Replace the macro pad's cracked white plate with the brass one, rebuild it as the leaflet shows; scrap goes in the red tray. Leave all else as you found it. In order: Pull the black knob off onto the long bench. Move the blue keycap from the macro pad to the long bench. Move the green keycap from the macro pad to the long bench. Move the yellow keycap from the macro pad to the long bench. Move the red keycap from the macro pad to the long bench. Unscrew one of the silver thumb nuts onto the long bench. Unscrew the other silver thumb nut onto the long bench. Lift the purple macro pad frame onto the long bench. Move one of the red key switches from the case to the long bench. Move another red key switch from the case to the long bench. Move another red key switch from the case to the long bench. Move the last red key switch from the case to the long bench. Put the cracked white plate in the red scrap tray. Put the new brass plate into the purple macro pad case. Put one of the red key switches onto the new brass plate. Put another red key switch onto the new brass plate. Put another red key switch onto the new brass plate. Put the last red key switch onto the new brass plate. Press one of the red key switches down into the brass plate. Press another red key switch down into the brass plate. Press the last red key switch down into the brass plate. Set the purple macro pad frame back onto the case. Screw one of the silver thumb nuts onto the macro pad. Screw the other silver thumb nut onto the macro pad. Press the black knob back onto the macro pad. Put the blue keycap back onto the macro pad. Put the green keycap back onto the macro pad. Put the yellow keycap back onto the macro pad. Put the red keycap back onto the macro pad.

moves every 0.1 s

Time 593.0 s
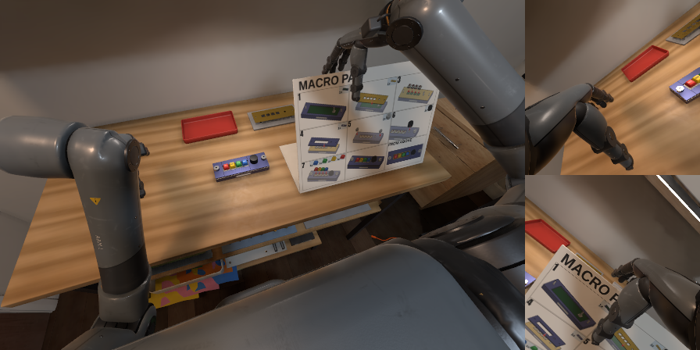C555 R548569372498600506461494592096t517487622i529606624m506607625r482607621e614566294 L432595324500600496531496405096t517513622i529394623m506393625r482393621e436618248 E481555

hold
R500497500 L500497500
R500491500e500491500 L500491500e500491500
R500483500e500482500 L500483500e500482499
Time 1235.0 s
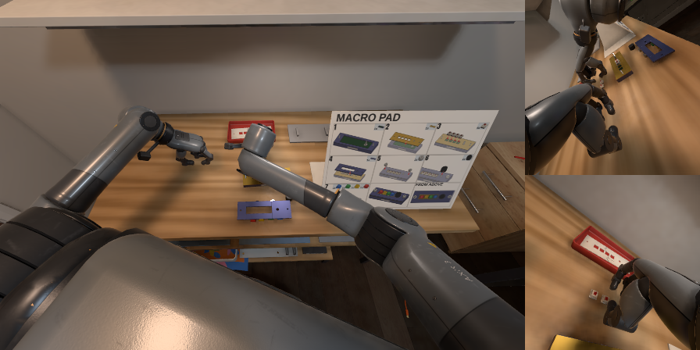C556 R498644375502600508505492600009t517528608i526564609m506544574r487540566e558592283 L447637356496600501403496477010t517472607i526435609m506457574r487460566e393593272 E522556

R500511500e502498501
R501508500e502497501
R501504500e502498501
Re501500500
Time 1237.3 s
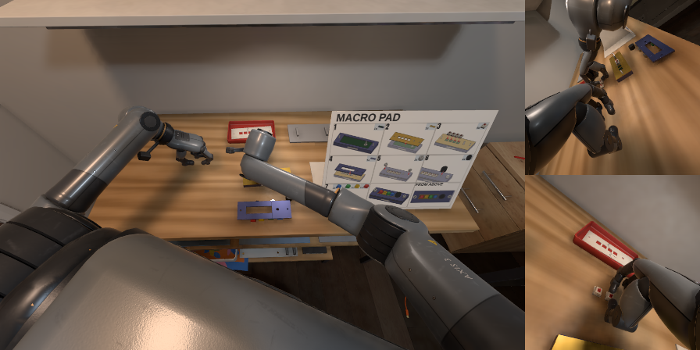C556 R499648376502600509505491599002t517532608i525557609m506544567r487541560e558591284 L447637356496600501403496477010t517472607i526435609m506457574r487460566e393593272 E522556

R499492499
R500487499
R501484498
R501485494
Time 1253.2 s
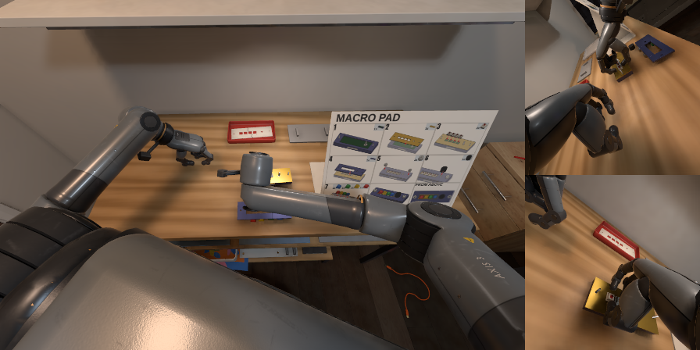C556 R495644352499600506503494600009t517528608i526564609m506543575r487540567e574587283 L447637356496600501403496477011t519472608i526433610m506457576r487460566e393593272 E522556

Lt542468496i504455507m500472544r500491533
Lt545451483i506438493m500421543r497451552
Lt525442469i506443480m500401515r492407532
Lt498450468m500416483r492408502
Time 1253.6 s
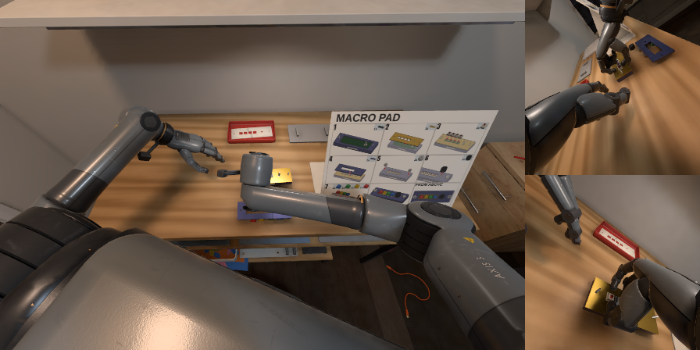C556 R495644352499600506503494600009t517528608i526564609m506543575r487540567e574587283 L447637356496600501403496477033t571418589i532366604m506373620r482396620e393593272 E522556

Lt489470480i502487490
Lt493491494i500501502m500489491
Lt497507505i497521518m500519514r500504503
Lt494521511i494552529m500568520r504543517
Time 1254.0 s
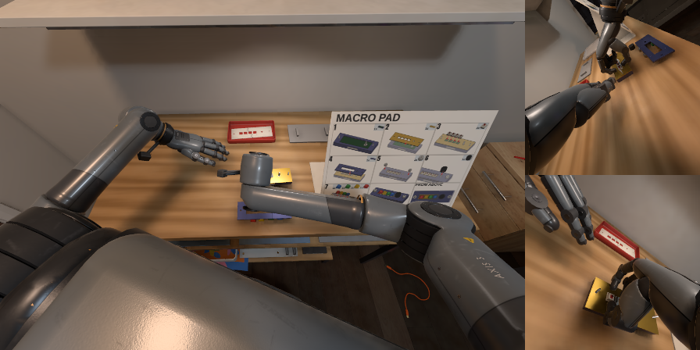C556 R495644351499600506503494600009t517528608i526564609m506543575r487540567e574587283 L447637356496600501403496477026t561401578i532364604m506353607r479362603e393593272 E522556

Lt483534511i492581522m500598490r508586500
Lt471544503i493572508m500583461r507587464
Lt471537496i496544498m500543456r504556452
Lt479525494m500511476
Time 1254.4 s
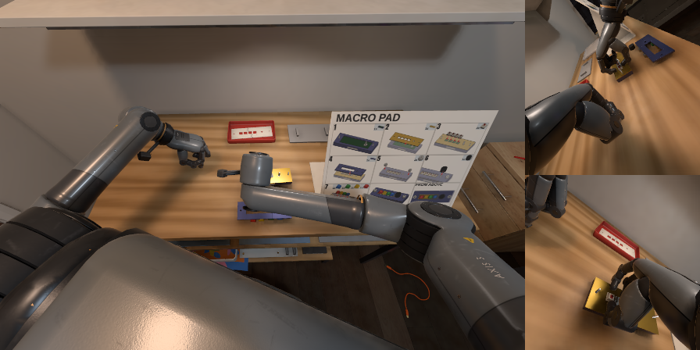C556 R495644351499600506503494600009t517528608i526564609m506543575r487540567e574587283 L447637356496600501403496477000t535447587i523454623m506455582r487459577e393593272 E522556

Lt490510495i500503499
Lt490504494i500499501m500500495r500501494
R500497500 Lt494501497i500502500m500500496r500500495
R500491500
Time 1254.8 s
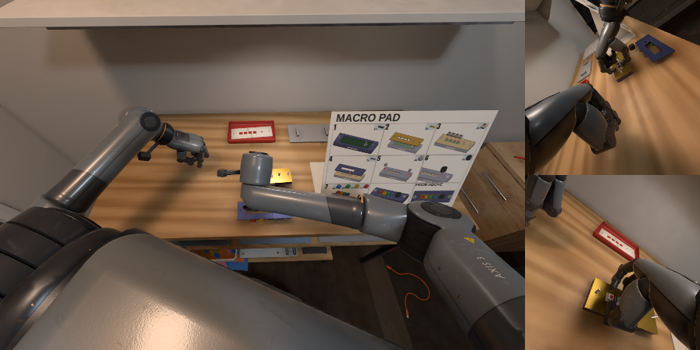C556 R495643351499600506503494600009t517528608i526564609m506543575r487540567e574587283 L447637356496600501403496477000t525456582i524451624m506456576r487460568e393593272 E522556

R502486496 Lt499501499
R504483490502499499500 Lt499500499m500500499
R507486484503497499500
R509492477503496498500e519497494 Lt499499499
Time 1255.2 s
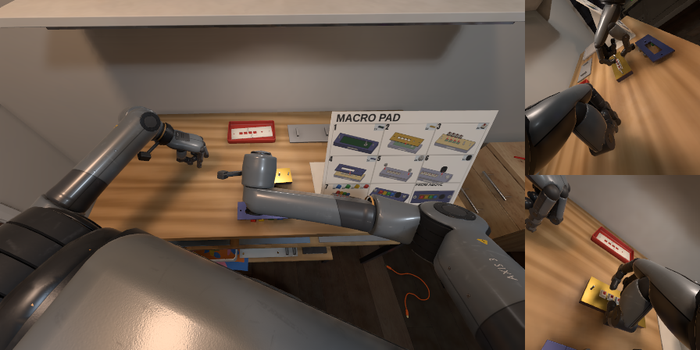C556 R497637347500600509500491600009t517528608i526564609m506543575r487540567e578586283 L447637356496600501403496477000t524457581i523453624m506456575r487460567e393593272 E522556

R510496474504495498500e520498493 L503499499500500499500
R509496474504495498500e520499491 L508499498501501497500
R509496473503496498500e517500490 L515498497501502495500
R508497472502497499500e515501490 L521498496501503493500
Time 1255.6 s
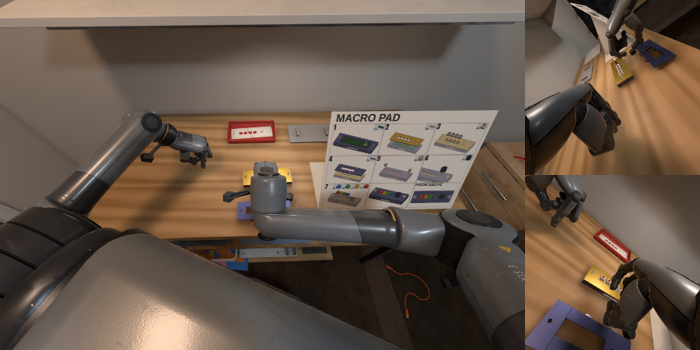C556 R501635335501599515494485599009t517528608i526564609m506543575r487540567e586586279 L451636356501600502402502479000t524457581i523453624m506456575r487460567e393594272 E522556

R507499472e513503490 L524497495502503491500
R506501473e510504491 L526496494502503491500
R505501476 L526496494502503491500
R505502480 L526497494501503490500
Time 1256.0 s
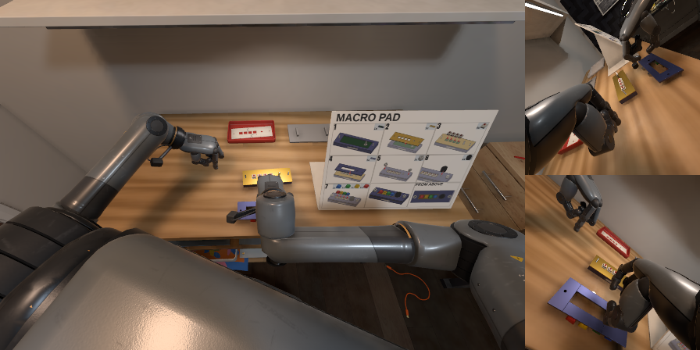C556 R503635325501599516493484599009t517528608i526564609m506543575r487540567e591587275 L461635354513599504402513483000t524457581i523453624m506456575r487460567e396598271 E522556

R504501485 L526497493501503490500
R502501489 L526497494502503491500
R501501493 L526497494502503491500
R500500496 L526497494502503491500
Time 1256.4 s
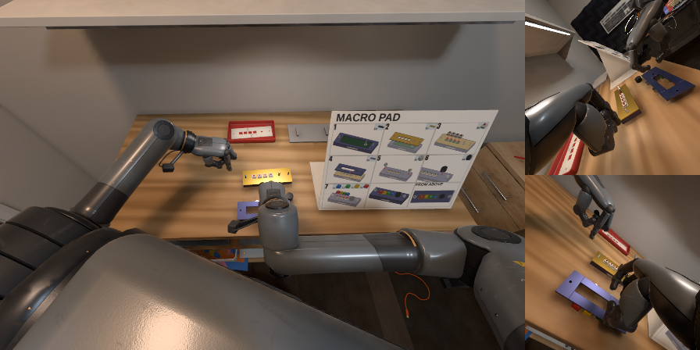C556 R504635320501599516493485599009t517528608i526564609m506543575r487540567e593588273 L474633351528596505405529489000t524457581i523453624m506456575r487460567e400602270 E522556

R500500499 L525497496502502491500
L525499497501502493500
L526501498500502496500
L526503499
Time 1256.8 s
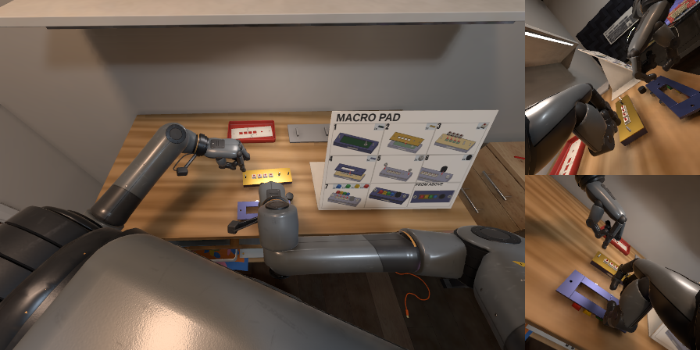C556 R504635320501599515493485599009t517528608i526564609m506543575r487540567e593588273 L484633350536593506407537492000t524457581i523453624m506456575r487460567e405606271 E522556

L524505500
L520506500
L514507499
L506507499
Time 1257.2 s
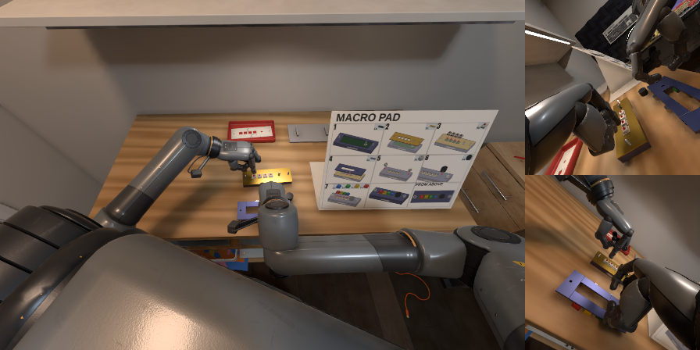C556 R504635320501599515493485599009t517528608i526564609m506543575r487540567e593588273 L493635349537593505407537492000t524457581i523453624m506456575r487460567e408608273 E522556

L501506499
hold
hold
hold
L500501500
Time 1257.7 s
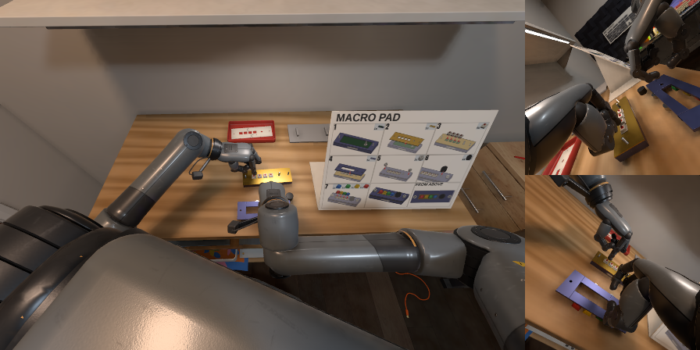C556 R504635320501599515493485599009t517528608i526564609m506543575r487540567e593588273 L493637349537593505407537492000t524457581i523453624m506456575r487460567e408608273 E522556

L499502500
L499502501
L500502501
hold
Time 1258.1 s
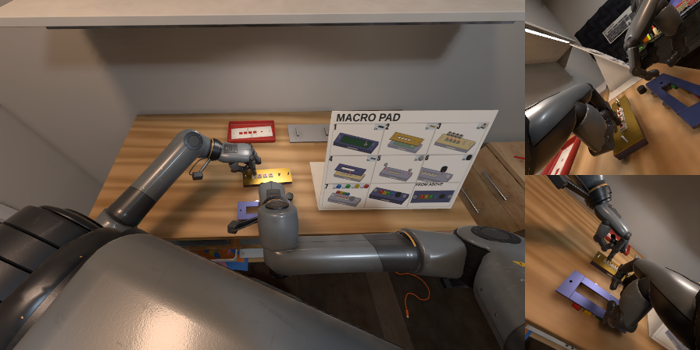C556 R504635320501599515493485599009t517528608i526564609m506543575r487540567e593588273 L493638350537593505407537492000t524457581i523453624m506456575r487460567e408608273 E522556

hold
hold
L500501500
L500504500
L500507500
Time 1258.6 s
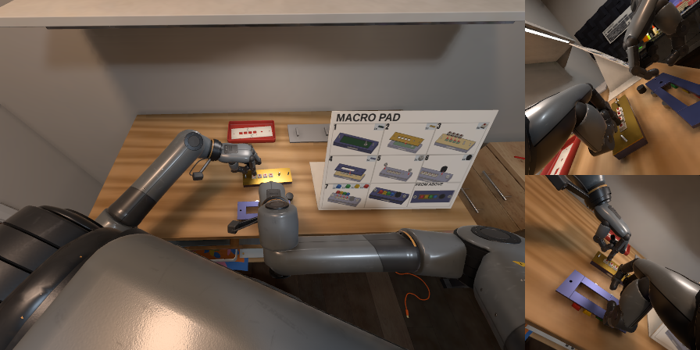C556 R504635320501599515493485599009t517528608i526564609m506543575r487540567e593588273 L493638350537593505407537492000t524457581i523453624m506456575r487460567e408608273 E522556

L500508500
L500507500
L499507500
hold
L500508500
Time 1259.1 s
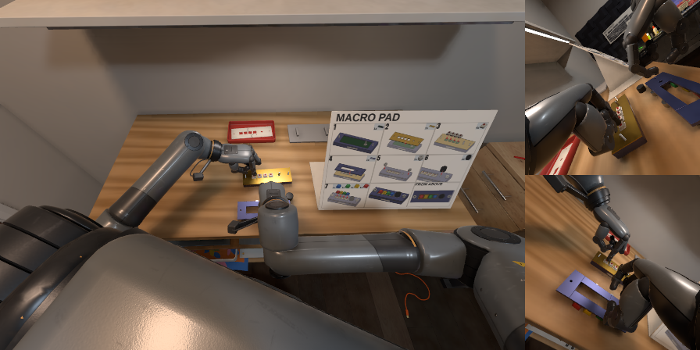C556 R504635320501599516493485599009t517528608i526564609m506543575r487540567e593588273 L493639350537593506408538492000t524456581i524453624m506456575r487460567e409609273 E522556

hold
hold
L499507500
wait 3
L500502500
L500503499
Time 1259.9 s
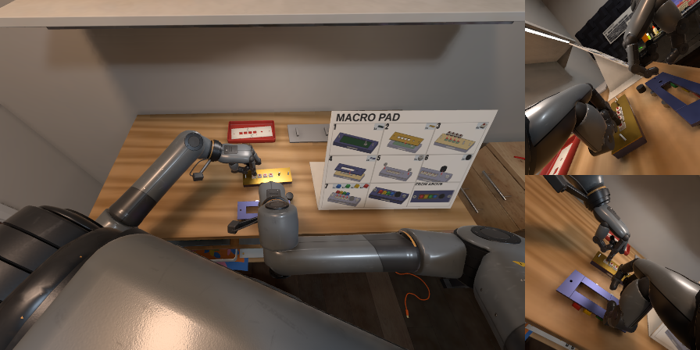C556 R504635320501599516493485599009t517528608i526564609m506543575r487540567e593588273 L493639350537593505408537492000t524456581i524453624m506456575r487460567e408609273 E522556

L500501500i500501499
L500497500
L501494500
L503493500i500499500
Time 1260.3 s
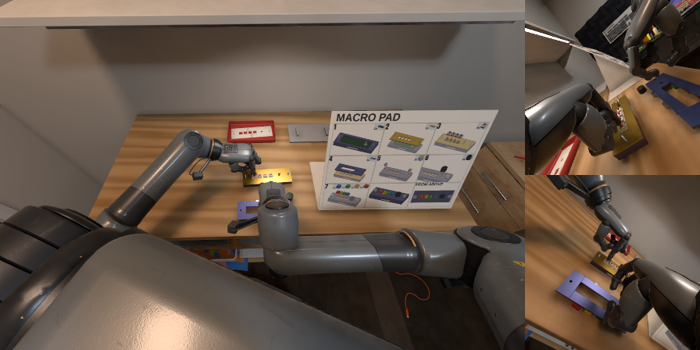C556 R504635320501599515493485599009t517528608i526564609m506543575r487540567e593588273 L493638350537593505407537492000t524457581i523453624m506456575r487460567e408608273 E522556

L505495500
L508498500
L509499500
L508500501
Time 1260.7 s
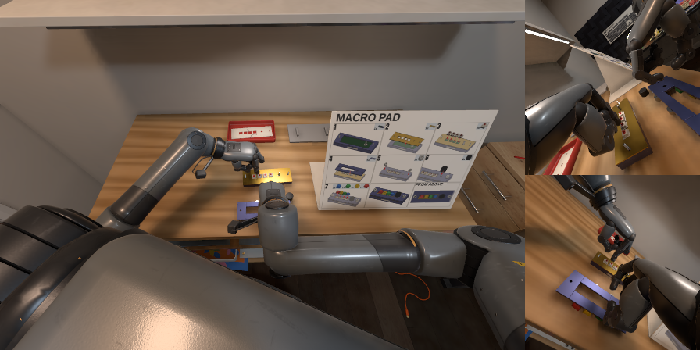C556 R504635320501599515493485599009t517528608i526564609m506543575r487540567e593588273 L496636350537593505407537492000t524457581i523453624m506456575r487460567e409609274 E522556

L506502501
L503504501
L501504500
hold
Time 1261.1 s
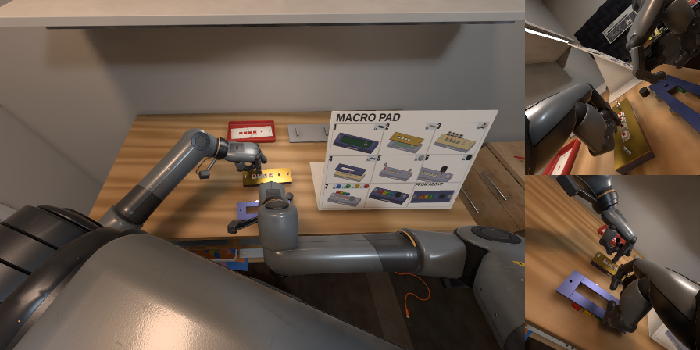C556 R504635320501599515493485599009t517528608i526564609m506543575r487540567e593588273 L498637350537593505407537492000t524457581i523453624m506456575r487460567e410609275 E522556

hold
L500501500
hold
hold
hold
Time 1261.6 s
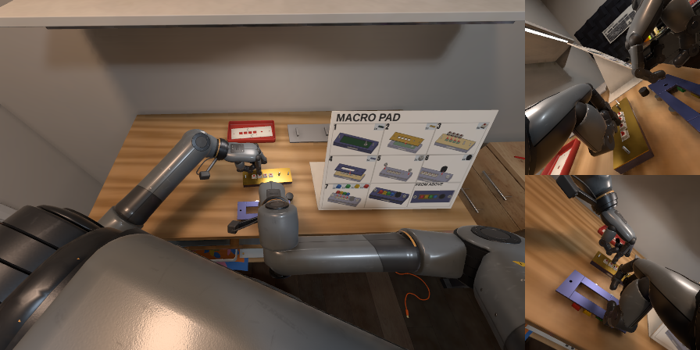C556 R504635320501599515493485599009t517528608i526564609m506543575r487540567e593588273 L498638350537593505407537492000t524457581i523453624m506456575r487460567e410609275 E522556

L500503500
L500506500
L500507499
L500507499i500498501
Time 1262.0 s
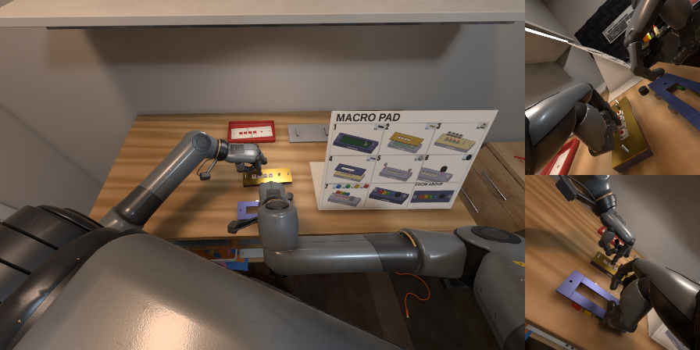C556 R504635320501599516493485599009t517528608i526564609m506543575r487540567e593588273 L498639350537593506408537492000t524457581i523453624m506456575r487460567e410609275 E522556

L500507499
L500508500
Li500501500
Li500501500
hold
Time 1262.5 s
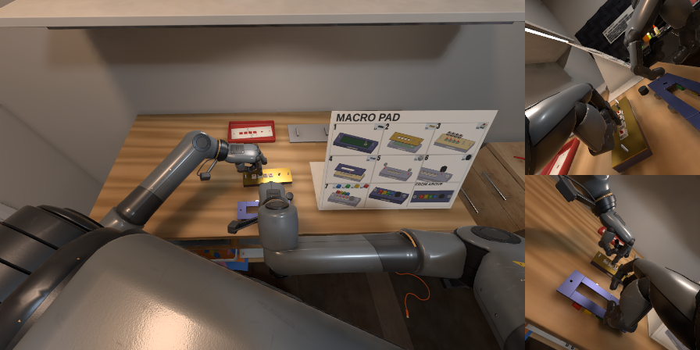C556 R504635320501599516493485599009t517528608i526564609m506543575r487540567e593588273 L498639351537593506408538492000t523456580i524452624m506456575r487460567e410610275 E522556

hold
hold
Li500501500
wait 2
L500502500
L500503500i500502499
L500501500
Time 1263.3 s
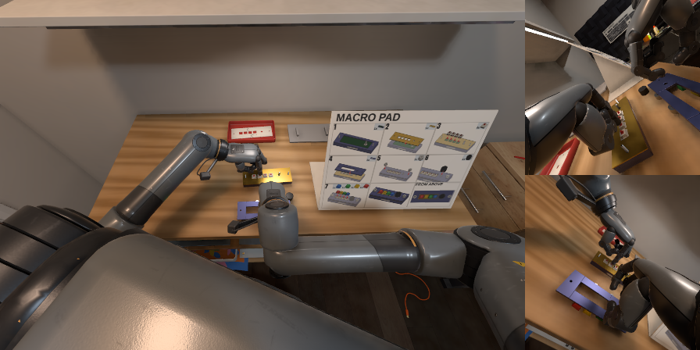C556 R504635320501599515493485599009t517528608i526564609m506543575r487540567e593588273 L498639350537593506408537492000t523456580i523453624m506456575r487460567e410609275 E522556

L500497499i500502499
L501495499i500500501
L502493500i500501500
L505495500i500499500
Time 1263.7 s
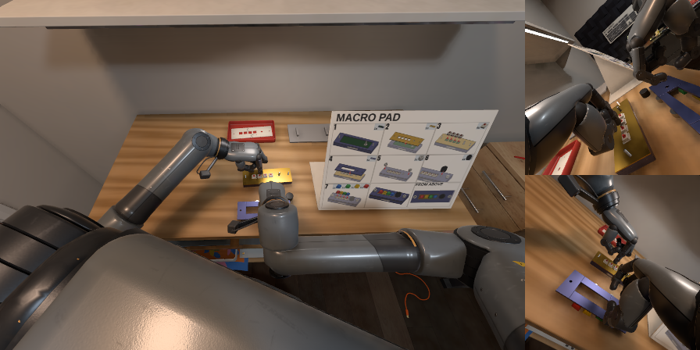C556 R504635320501599515493485599009t517528608i526564609m506543575r487540567e593588273 L498637350537593505407537492000t523456580i524452624m506456575r487460567e410609275 E522556

L507498500
L509499500
L509500501i500499500
L506502501
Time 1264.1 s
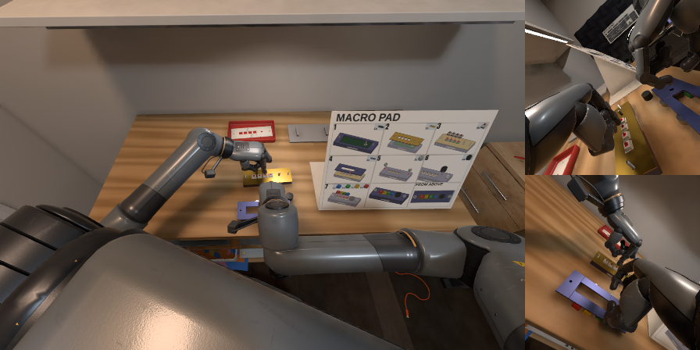C556 R504635320501599515493485599009t517528608i526564609m506543575r487540567e593588273 L502636350537593505407537492000t523456581i523453624m506456575r487460567e411610277 E522556

L503504500
L501504500
L501503500
hold
